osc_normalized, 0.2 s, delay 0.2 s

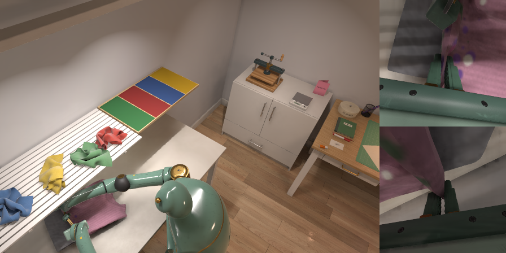R 777 -229 874, 44 -44 -78, 81 57 14, 8. L 667 -74 873, 38 -45 -81, -81 -58 -7, 8. Base. Camera 216 589 2302, -11 -70 -70, -99 8 8

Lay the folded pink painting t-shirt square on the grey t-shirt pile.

[0.000, 0.000, 0.000, 0.000, 0.000, 0.000, 0.88, 0.000, 0.000, 0.000, 0.000, 0.000, 0.000, 0.88, 0.041, 0.028, 0.000]
